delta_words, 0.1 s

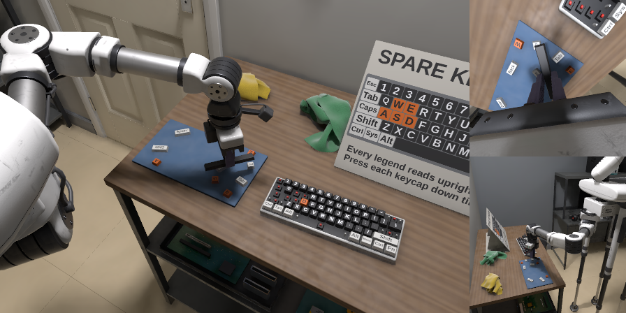R -48 681 589, -1 100 0, 26 0 -97, 15. Base. Camera 1571, -4 75 66, 100 5 0

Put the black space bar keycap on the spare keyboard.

R right 50 up 6 near 39 cw 10 close 2 B500500500
